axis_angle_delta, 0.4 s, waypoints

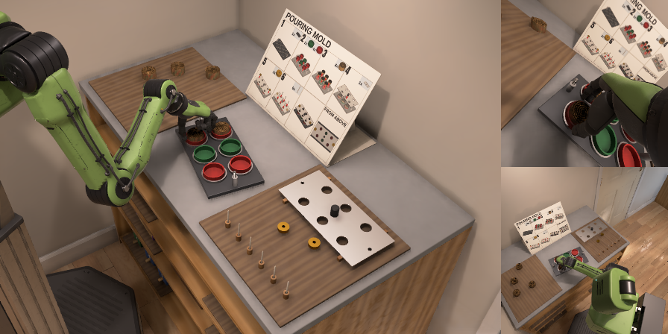R 458 -280 46, 0 0 -100, 89 -45 0, 62, tips 15 9 125, 24 84 126, 6 86 125, -10 42 63. Base. Camera -576 -1015 1120, 64 34 -69, 48 -88 1

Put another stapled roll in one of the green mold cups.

position: 0.0 0.0 0.7; rotation: 0.06 -0.05 -1.00 0.5; gripper: 5.9; thumb: 0.0 0.2 0.0; index: 0.0 0.1 0.0; middle: 0.0 -0.3 0.0; ring: 0.0 -0.2 0.4
base: 0.0 0.0 0.0
